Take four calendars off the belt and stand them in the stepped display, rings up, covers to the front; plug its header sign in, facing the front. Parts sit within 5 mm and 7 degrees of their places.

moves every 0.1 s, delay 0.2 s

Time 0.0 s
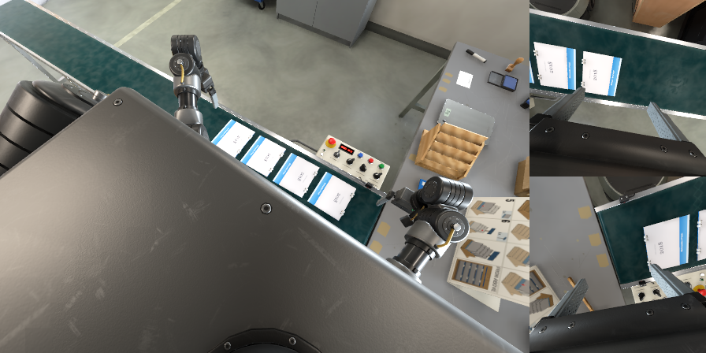C567 R610676288500600500420500559110e563635230 L438664405500600500420500560110e445625329 E536567

hold
L502499500501500500500
L506497499
L513493499503501499500
L519490498505502498500
L527485498508502498500e512507488
L533481497509502498500e513508486
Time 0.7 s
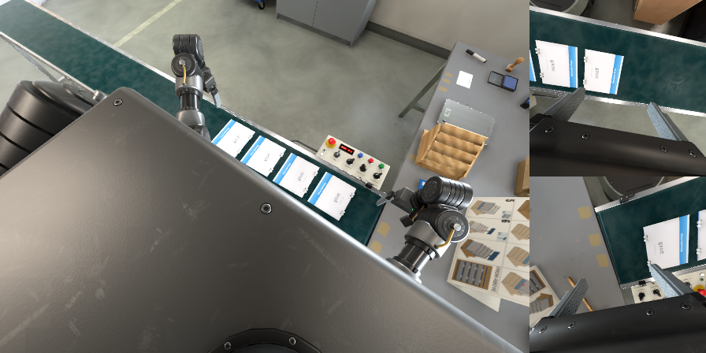C567 R610676288500600500420500559110e563635230 L441663405500600502420499560110e447626328 E536567

L540476497511503497500e515508485
L545473496513504496500e517508485
L549471495514504496500e515507484
L548469494514504496500e511506486
L546468494514504496500e506505489
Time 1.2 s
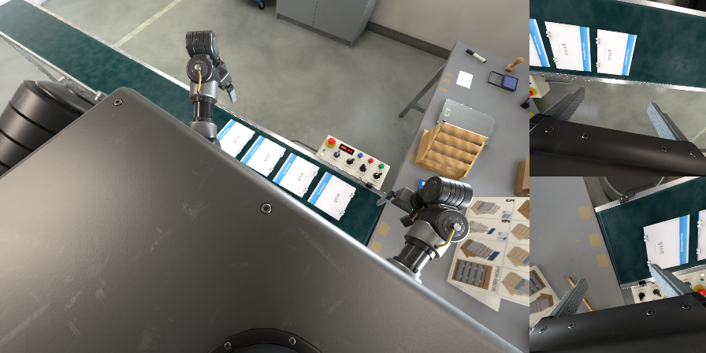C567 R610676288500600500420500559110e563635230 L458652403506598519423492563110e453630322 E536567

L546467493514504495500e505504491
L545466493514504495500e501503494
L545464493515504495500
L544464492515504496500
L543463491516504495500
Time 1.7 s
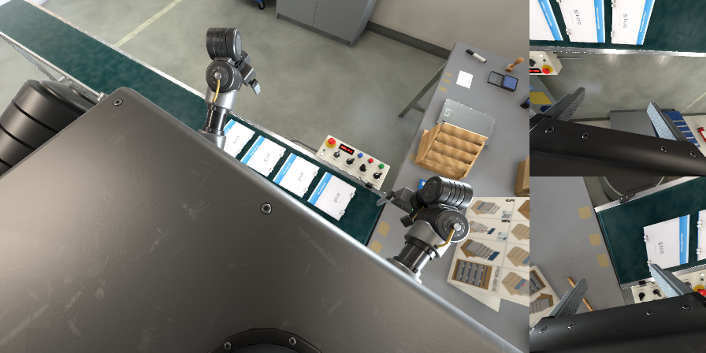C567 R610676288500600500420500559110e563635230 L484634399515588544427480565110e456632316 E536567

L541463490516505495500
L539462489516505495500
L538459489516504495500
L537456488516504495500
L536456487516505495500
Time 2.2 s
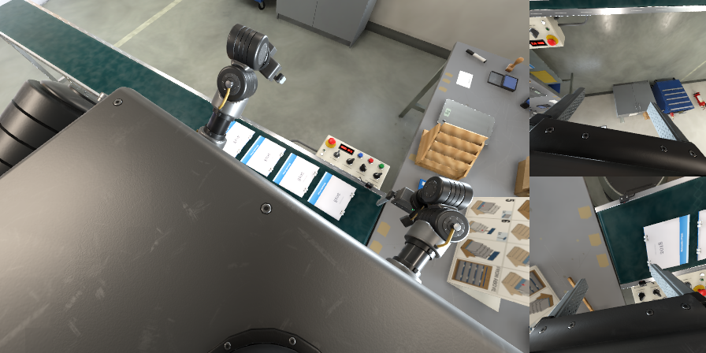C567 R610676288500600500420500559110e563635230 L503617395525574563429469564110e453631319 E536567

L535455485517505495500
L534454484517505495500
L532453483517505495500
L529454484516505495500
L525457485515505496500
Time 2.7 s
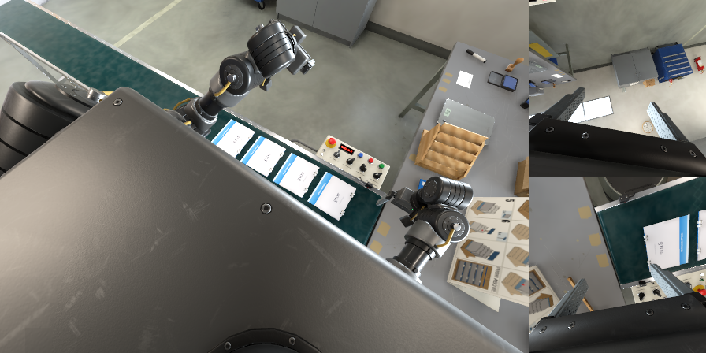C567 R610676288500600500420500559110e563635230 L522593386536548580430456557110e444619338 E536567

L520462487513504497500
L516468489511503497500
L511476492508503497500
L507485496505502498500
L503491498
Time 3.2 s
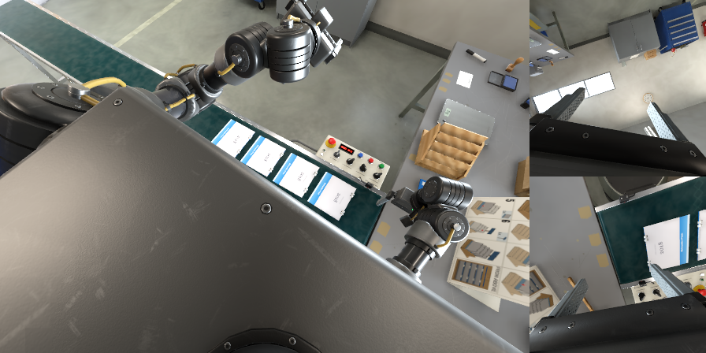C567 R610676288500600500420500559110e563635230 L533574379544525586431448550110e450604353 E536567

hold
hold
hold
hold
B498500499
B489500495
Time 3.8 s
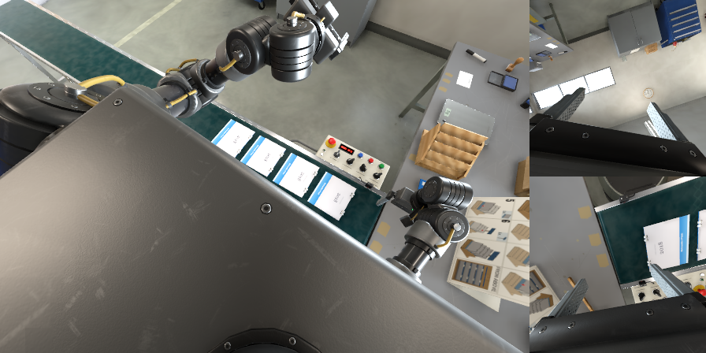C567 R610676288500600500420500559110e563635230 L534571378545522586431448550110e452601355 E536567

B474500489
B460501483
B454501481
B457501483
B469500488
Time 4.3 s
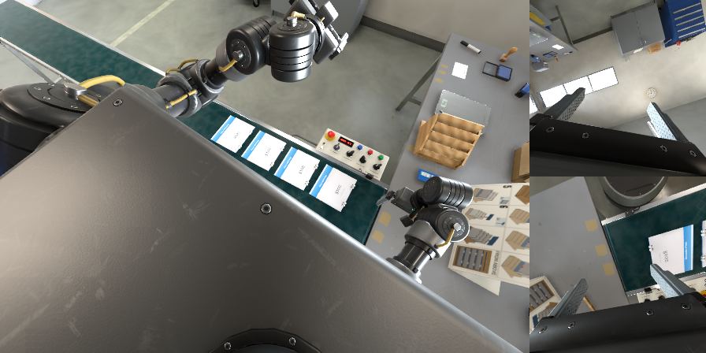C567 R609676288500600500420500559110e564635232 L534571378545523586431448550110e451601355 E536567

B486500493
B506500489
B523500474
R504503502 L506503505 B536499456
L507501501 B546498443
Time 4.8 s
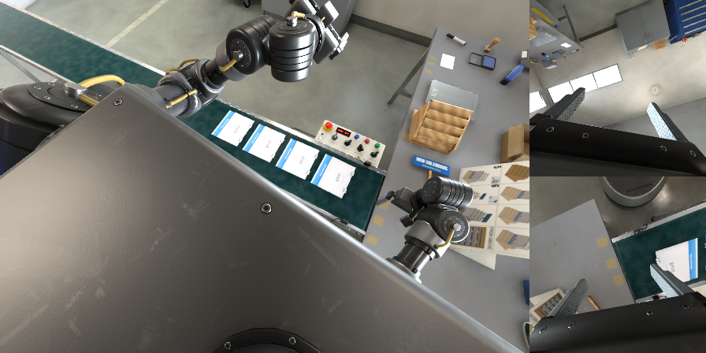C567 R610675289501600501420500559110e564635230 L535570378545522586431448550110e451601354 E536567

B551497437
R502501499 L504500499 B550497438
B544498446
B533499462
L494497496 B520499477
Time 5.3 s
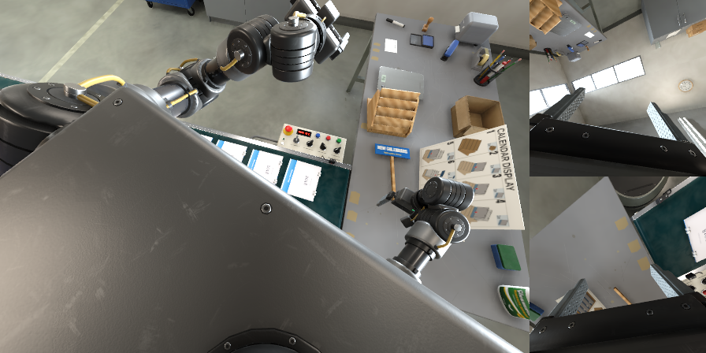C567 R609676288500600500420500559110e561635229 L535571378545523586431448550110e448601351 E536567

R496497498 B507500494
L494497496 B500500508
L495498497 B499500518
B499500527
R501501503 L500502503 B500500536
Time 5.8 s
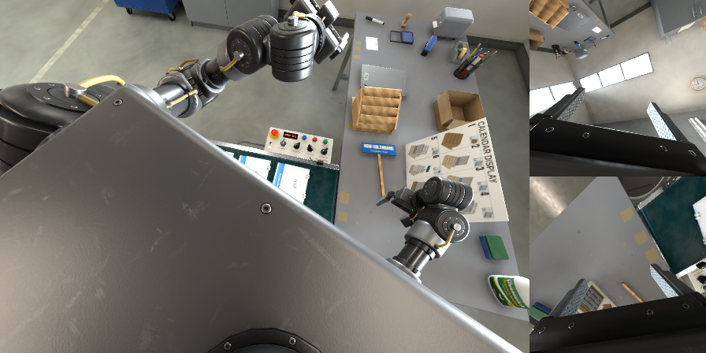C567 R610676289500600500420500559110e563635230 L534570378545522586431448550110e453601356 E536567

B500500545
B500500552
R498499499 B499500558
L497499499 B499500565
R498499500 B500500569
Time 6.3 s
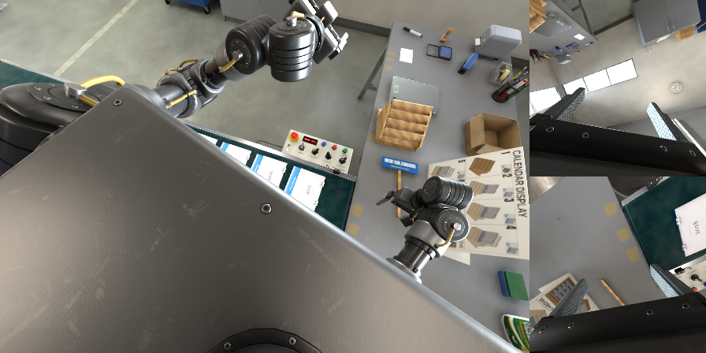C567 R609676289500600500420500559110e563635228 L534571378545522586431448550110e454601355 E536567

B500500573
B500500577
B499500582
R499499500 L498499499 B499500582
B500500584
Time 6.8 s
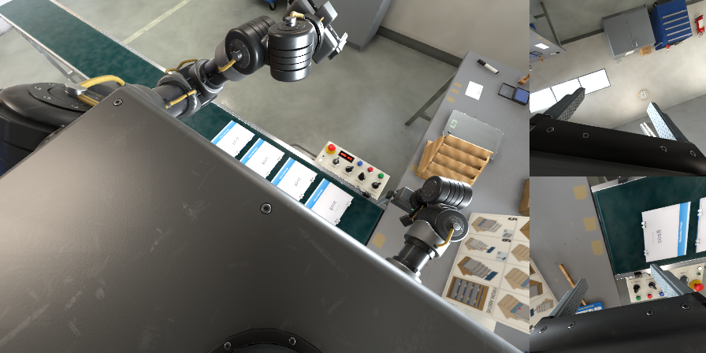C567 R609676289500600500420500559110e563635228 L534571378545522586431448550110e455601356 E536567

B500500583
B500500582
B499500580
B499500576
B500500571
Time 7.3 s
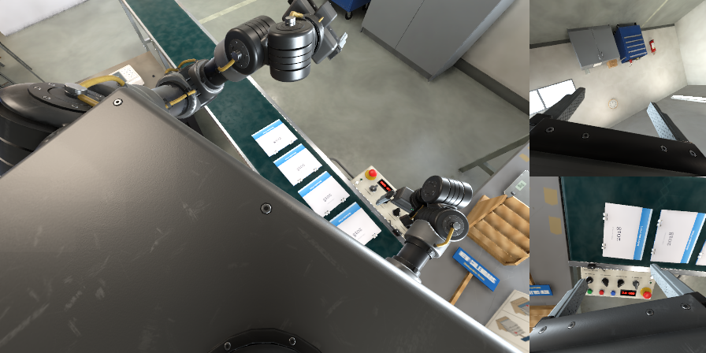C567 R609676289500600500420500559110e563635228 L534571378545522586431448550110e455601356 E536567

R500500499 B500500567
B500500560
B500500553
R501500499 B500500545
L502499499 B499500538
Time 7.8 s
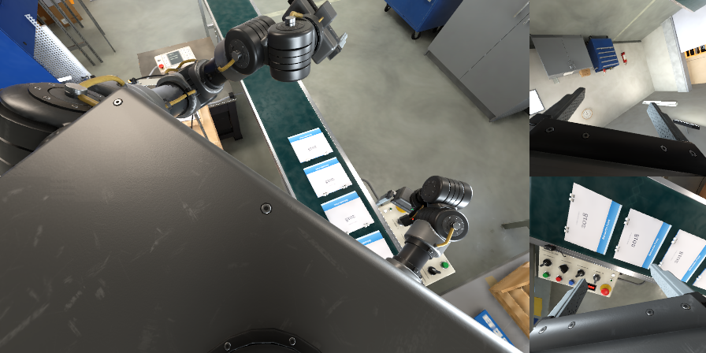C567 R609676289500600500420500559110e564635229 L534571378545522586431448550110e454601355 E536567

B499500529
B500500521
R501500499 L501500499 B500500511
hold
R501500498 L502500499
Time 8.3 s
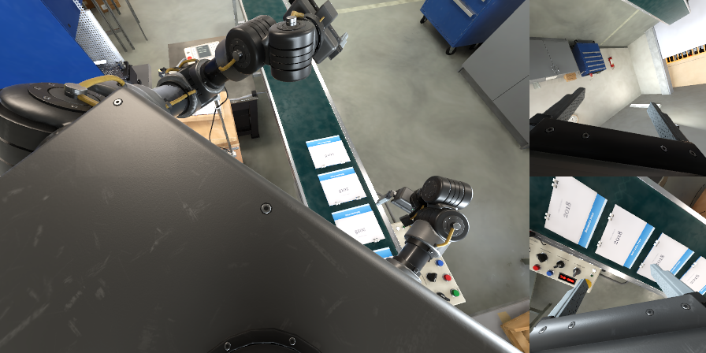C567 R610676289500600500420500559110e564635230 L534570378545522586431448550110e452601355 E536567

hold
hold
hold
R500500501
hold
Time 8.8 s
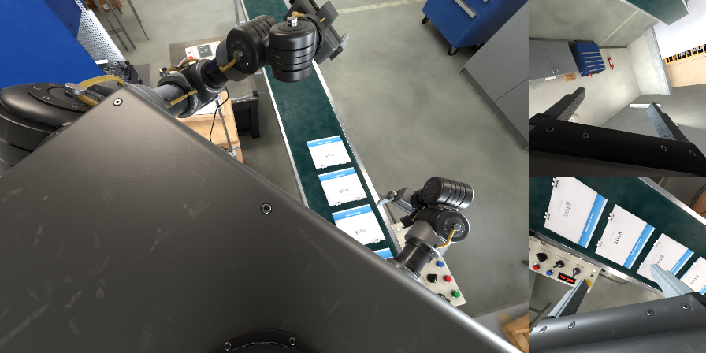C567 R610676288500600500420500559110e563635230 L534571378545522586431448550110e452601355 E536567

hold
L500500500
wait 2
E495499
E477495
E449489
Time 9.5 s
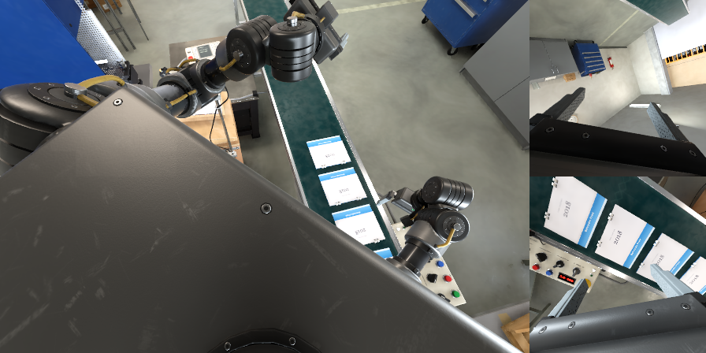C567 R610676288500600500420500559110e563635230 L534571378545522586431448550110e452601355 E536567

E416481
E387475
E363469
E347466
E341464
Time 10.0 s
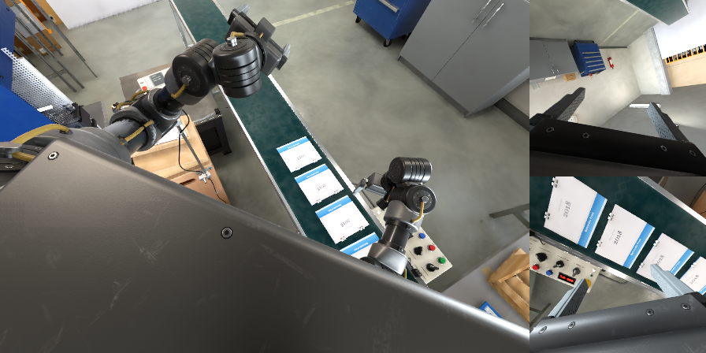C563 R589677318500600500406500533110e562636249 L491572382518522596419448527110e419602335 E519563

E346465
E359469
E382474
E412481
E446488
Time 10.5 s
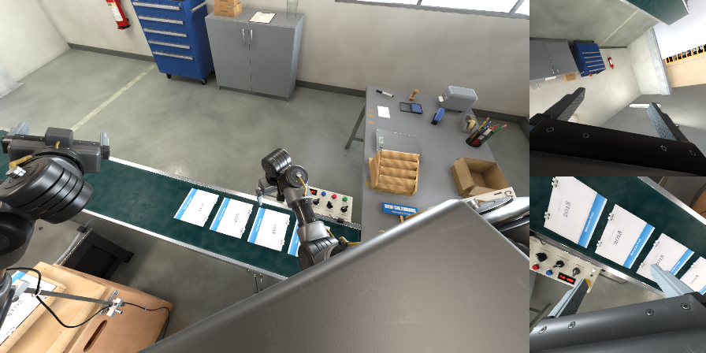C553 R499680355500600500411500454110e531639288 L385575327442522579425448460110e370606243 E472553

hold
hold
hold
hold
hold
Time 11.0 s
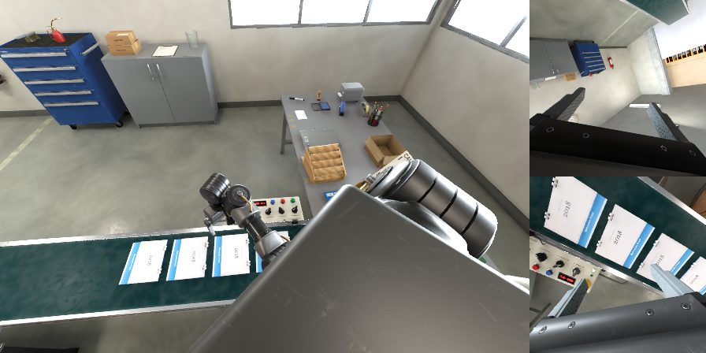C549 R461682348500600500430500429110e512641294 L361576287421522557441448439110e372607202 E454549

hold
R502500503501499500460
R504501507502497499460
R508501513503495498460
R511500519505493498460
R516500525507491497460
R519501530509488497460
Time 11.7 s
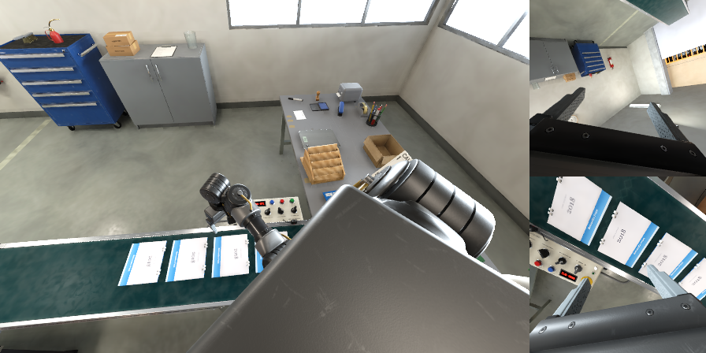C549 R461682350501600502432502427099e513641296 L361576286421522557441448438110e372607202 E454549

R522501535510486496468
R523501538511485495500
R524500540511485493500
R524499539511485493500
R525498536511485493500
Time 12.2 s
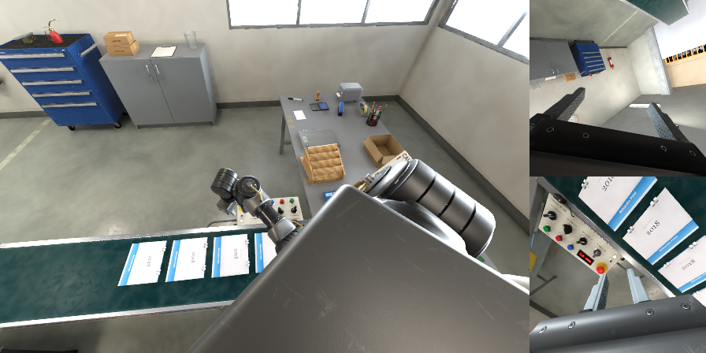C549 R472682367506598519450519415034e523641307 L361576286421522557441448438110e372607202 E454549

R527497535512485493500
R527496534511485492500
R527495534511486491500
R526494533511486490500
R527494532510486490500
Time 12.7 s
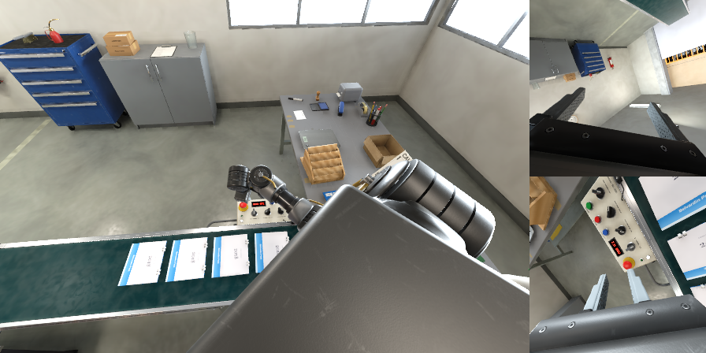C549 R483681384511592538475539412034e540636322 L361576286421522557441448438110e372607201 E454549

R527494531510486490500
R529493530510486490500
R530493529509486489500
R530493528509486488500
R530492527509486488500
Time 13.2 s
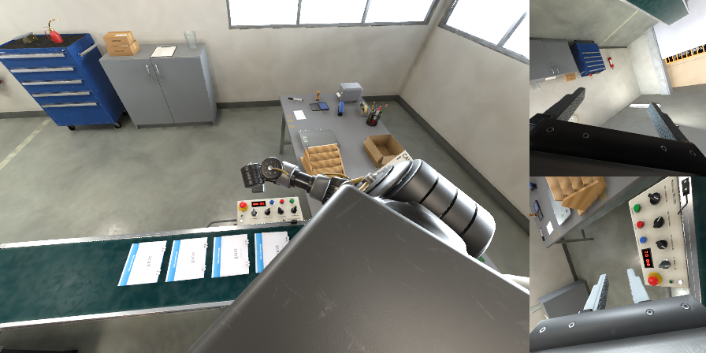C549 R498678401514580559508558419034e558622340 L361576286421522557441448438110e372607201 E454549

R530491525508487488500
R530490523507487488500
R531490523507486487500
R532490522507486486500
R532490520507487486500
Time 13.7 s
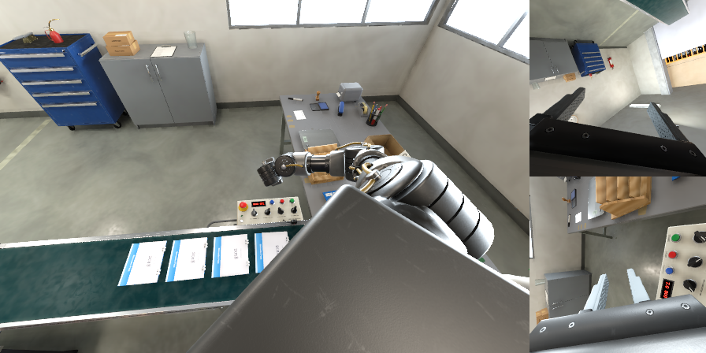C549 R514674414515567573539564434034e570602354 L361576286421522557441448438110e372607201 E454549

R532488518506487486500
R531487516506486486500
R531486514505486486500
R530485513505487486500
R531484513505487486500
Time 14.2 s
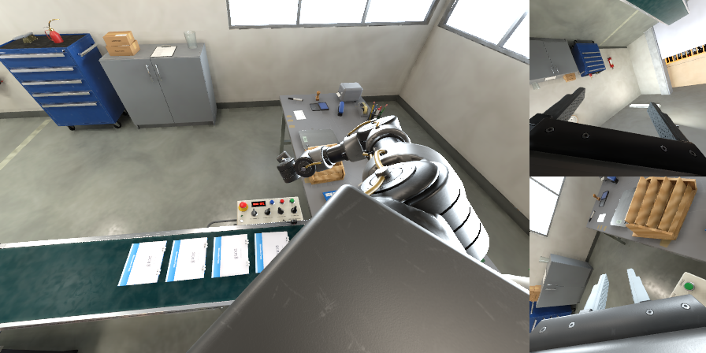C549 R530668425511555583568557454034e578586359 L361576286421522557441448438110e372607201 E454549

R531484512504486486500
R531483511503486486500
R530484510502486486500
R531484509502486486500
R531483507502485486500
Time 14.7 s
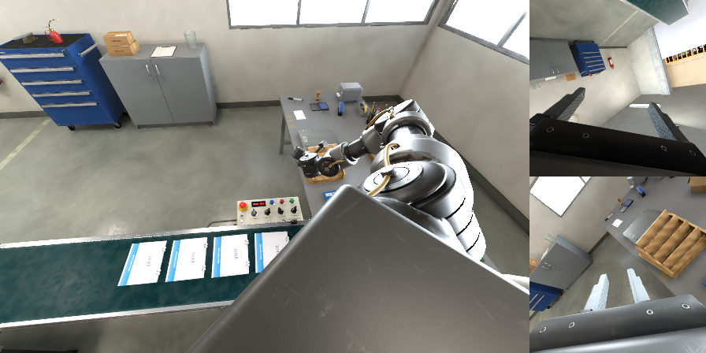C549 R545660431503547588588540476034e587576358 L361576286421522557441448438110e372607201 E454549

R531483505501485486500
R532483504500486486500
R529484503500487487500
R526486503500488488500
R521489502499490491500
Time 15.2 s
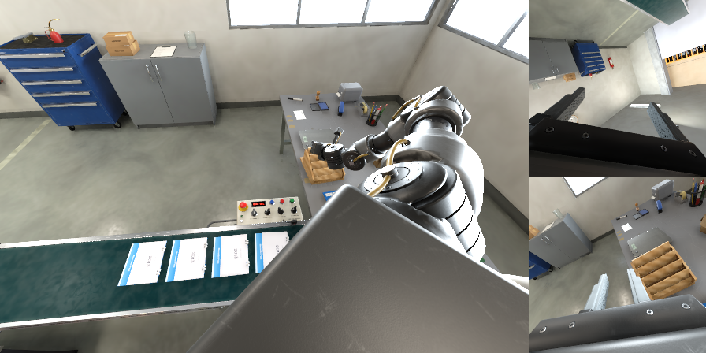C549 R561652434492546588599516500034e597566353 L361576286421522557441448438110e372607201 E454549

R517491501499492493500
R511494500499494495500 L500500500
R508496500499496496500
R504498500
hold
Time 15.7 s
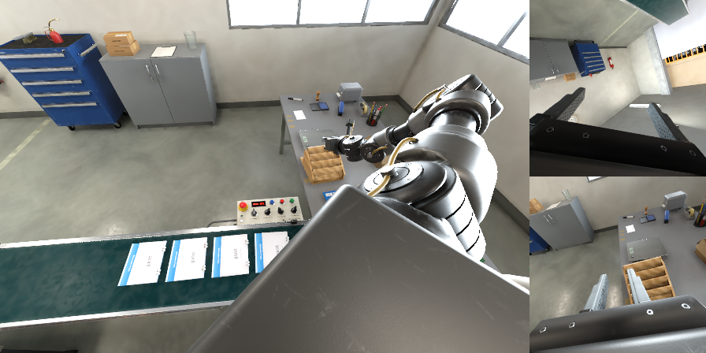C549 R571647435485549586599501517034e604558349 L361576286421522557441448438110e372607201 E454549

hold
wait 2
L500501500
R500504499e500505500 L500504500e500504500
R500509500e500510500 L500509500e500510500
R499514500e500515500 L500514500e500516500
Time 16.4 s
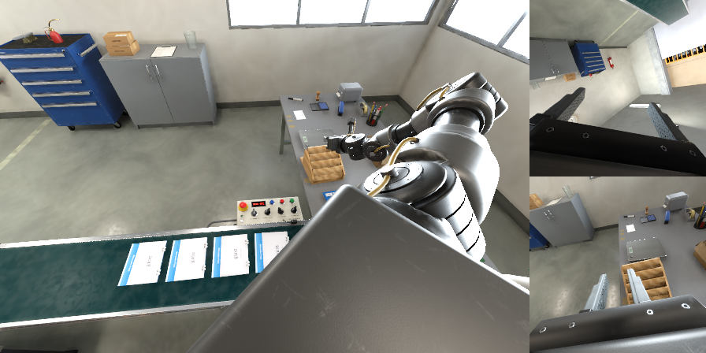C549 R572646435485550585598499518034e604557349 L361576286421522557441448438110e372607201 E454549

R500518500e500519500 L500519500e500520500
R500523500e500523500 L500523500e500522499
R500527500e498527501 L500527499e499523497
R499527500e498527502 L500527500e499522497
R500527499e498526502 L499527500e499522498
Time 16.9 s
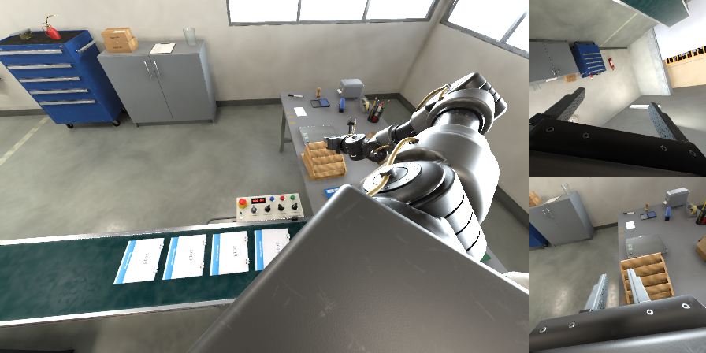C549 R572647435485550585598499518034e604556349 L361577286421522557441448438110e372606201 E454549

R500524500e499523501 L500524500e500522499
R500521500e500522500 L500522500e501522500
R500520500e500521500 L500521500e500522500
R500521499e501521500 L500521500e500523501
R500522500e500523500 L500522499e500523500
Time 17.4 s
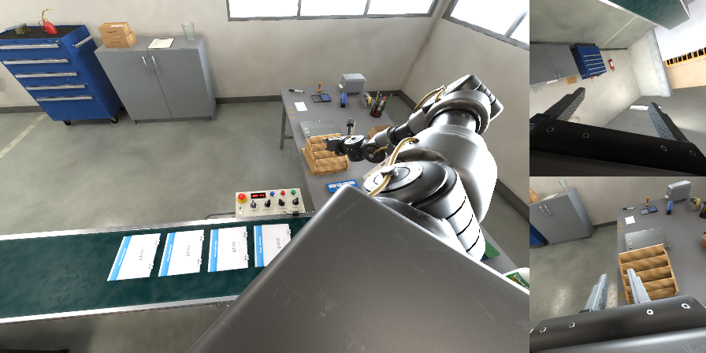C549 R572648435485550585598499518034e603558349 L361578286421522557441448438110e372605200 E454549

R500521500e500522500 L500521500e501523501
R500520500e500521500 L500520500e500521500
R500522499e500522500 L500522500e500521500
R500522499e500522500 L500521499e500522500
R500522500e500522500 L500522500e500522500
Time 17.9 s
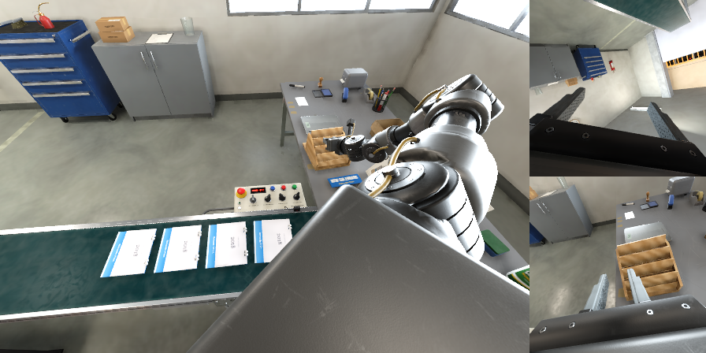C549 R572648435485550585598499518034e603557349 L361578286421522557441448438110e372605201 E454549

R500522500e500523500 L500523500e500522500
R500521500e500522500 L500522500e500522500
R500520500e500521500 L500521500e500522500
R500520500e500521500 L500521500e500522501
R500521500e500522500 L500521500e500522500
